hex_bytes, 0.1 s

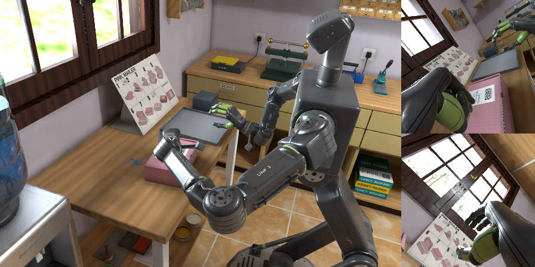R 89 660 1225, -85 30 43, -34 -94 -2, 45, tips 14 17 124, 21 77 125, 4 77 125, -13 78 122, -27 79 109. L -55 667 993, 6 87 49, 9 49 -87, 0, tips 21 -44 80, 17 -47 124, 6 -44 74, -10 -40 66, -22 -39 60. Base. Camera 1644, 3 52 86, 100 -5 0

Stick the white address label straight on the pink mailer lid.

8048017FF8008008008768008008008008008008008008008008008008008008007CC8AE7658397FB7B9FFF800800800800800800800800800800800800800800800800800800
